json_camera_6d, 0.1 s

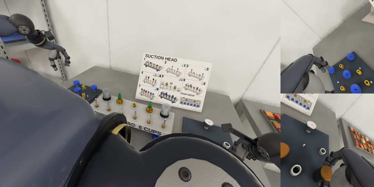R 361 244 482, -9 83 55, 63 -39 68, 34, tips 15 21 124, 24 71 125, 6 69 125, -10 40 67, -22 39 59. L -416 -146 666, -9 83 55, -32 50 -80, 54, tips 15 -12 124, 24 -82 125, 6 -81 125, -10 -40 66, -22 -39 59. Base. Camera 489, 8 -83 -55
{"right": {"position": [0.361, 0.244, 0.482], "rotation": [-0.774, -0.404, 0.487, 0.627, -0.386, 0.677], "gripper": 0.034, "thumb": [0.015, 0.021, 0.124], "index": [0.024, 0.071, 0.125], "middle": [0.006, 0.069, 0.125], "ring": [-0.010, 0.040, 0.067], "little": [-0.022, 0.039, 0.059]}, "left": {"position": [-0.416, -0.146, 0.666], "rotation": [0.944, 0.245, -0.221, -0.318, 0.502, -0.804], "gripper": 0.054, "thumb": [0.015, -0.012, 0.124], "index": [0.024, -0.082, 0.125], "middle": [0.006, -0.081, 0.125], "ring": [-0.010, -0.040, 0.066], "little": [-0.022, -0.039, 0.059]}, "base": [0.000, 0.000, 0.000]}

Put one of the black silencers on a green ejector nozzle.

{"right": {"position": [0.361, 0.244, 0.482], "rotation": [-0.774, -0.404, 0.487, 0.627, -0.385, 0.677], "gripper": 0.017, "thumb": [0.016, 0.035, 0.122], "index": [0.023, 0.064, 0.124], "middle": [0.006, 0.065, 0.124], "ring": [-0.010, 0.040, 0.064], "little": [-0.021, 0.039, 0.057]}, "left": {"position": [-0.416, -0.146, 0.666], "rotation": [0.944, 0.245, -0.221, -0.318, 0.502, -0.804], "gripper": 0.054, "thumb": [0.015, -0.012, 0.124], "index": [0.024, -0.082, 0.125], "middle": [0.006, -0.081, 0.125], "ring": [-0.010, -0.040, 0.065], "little": [-0.022, -0.039, 0.059]}, "base": [0.000, 0.000, 0.000]}
